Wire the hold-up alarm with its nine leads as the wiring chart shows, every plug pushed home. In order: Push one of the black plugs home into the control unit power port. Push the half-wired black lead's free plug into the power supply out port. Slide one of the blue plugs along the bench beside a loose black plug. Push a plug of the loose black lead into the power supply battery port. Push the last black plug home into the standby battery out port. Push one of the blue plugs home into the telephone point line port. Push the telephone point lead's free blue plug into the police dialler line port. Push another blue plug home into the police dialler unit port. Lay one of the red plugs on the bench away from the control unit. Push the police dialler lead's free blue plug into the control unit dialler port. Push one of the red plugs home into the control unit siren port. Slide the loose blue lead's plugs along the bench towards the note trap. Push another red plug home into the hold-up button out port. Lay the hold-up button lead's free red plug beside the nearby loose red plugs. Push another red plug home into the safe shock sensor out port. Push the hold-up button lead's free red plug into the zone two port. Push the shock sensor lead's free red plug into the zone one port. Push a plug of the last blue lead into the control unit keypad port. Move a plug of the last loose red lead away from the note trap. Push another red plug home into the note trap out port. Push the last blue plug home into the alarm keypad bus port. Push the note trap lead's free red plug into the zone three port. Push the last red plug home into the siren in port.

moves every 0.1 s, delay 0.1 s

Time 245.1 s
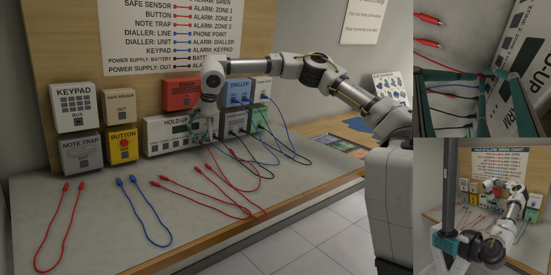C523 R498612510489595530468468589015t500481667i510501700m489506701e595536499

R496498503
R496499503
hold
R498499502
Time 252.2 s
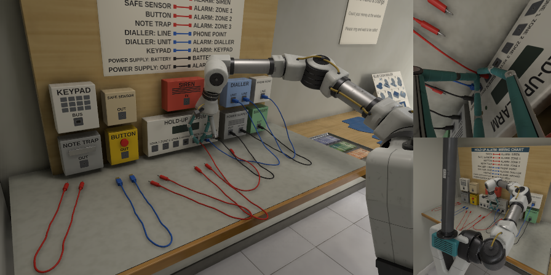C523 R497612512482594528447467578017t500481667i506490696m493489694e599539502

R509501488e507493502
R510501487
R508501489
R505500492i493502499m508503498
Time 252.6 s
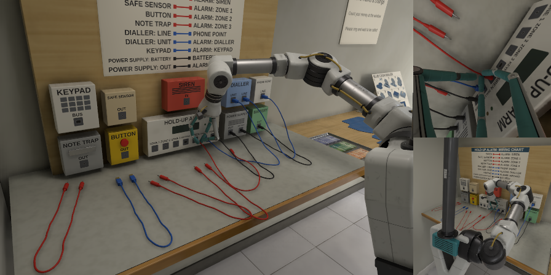C523 R499613508481594529448466578011t500481667i507504699m494505698e601536503

R503499494i493499498
Ri493499498m507499498
Ri493500498m507501498
Ri493501498m507502498
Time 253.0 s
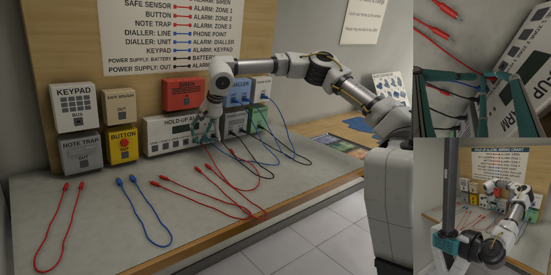C523 R500613507481594529448466578013t500481667i507508700m494508698e601536503

Ri493501498m507502498
hold
Ri506503499m494503499
Ri506501499m494502499
Ri507500498m494501498
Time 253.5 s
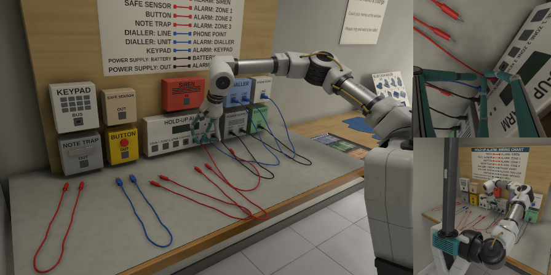C523 R500613507481594529448466578017t500481667i508510699m492510697e601536503

R500499499i508501500m493501501
Ri505501501m495500502
Ri503500501
Rm499499501
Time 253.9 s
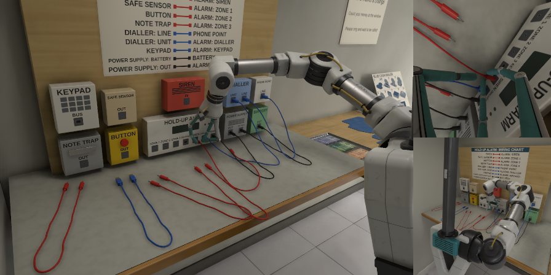C523 R500613507481594529448466578027t500481667i517511699m483511699e601536503

Ri500499500m499499501
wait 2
R504487494
R508477488
R514475479
R517483474
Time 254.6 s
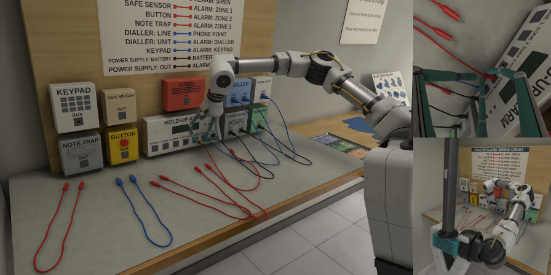C523 R501609505481594529448466578027t500481667i517510699m482510700e603533502

R514493479
hold
hold
hold
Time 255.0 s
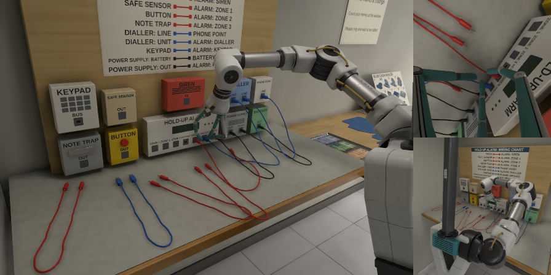C523 R505606499481594529448465578027t500481667i517510699m482510700e605531502

hold
hold
B501505500
B502515500
B504527500
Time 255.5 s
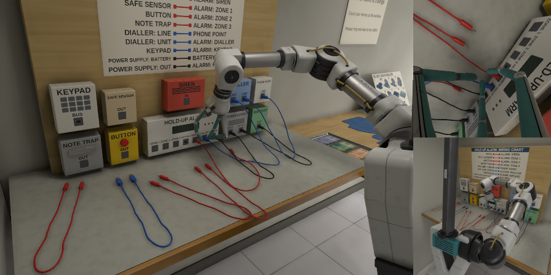C523 R505606499481594528448466578027t500481667i517510699m482510700e603531501

B505538499
B507547499
B508554499
B509560500
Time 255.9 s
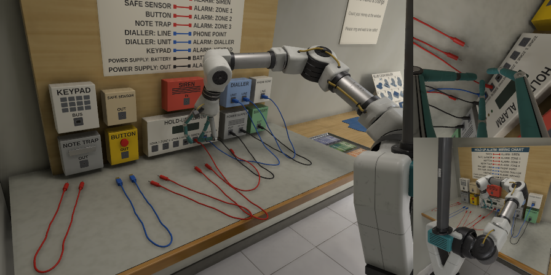C523 R491606490481594529448466578027t500481667i517510699m482510700e586531490

B509565500
B510568499
B510570499
B510569499
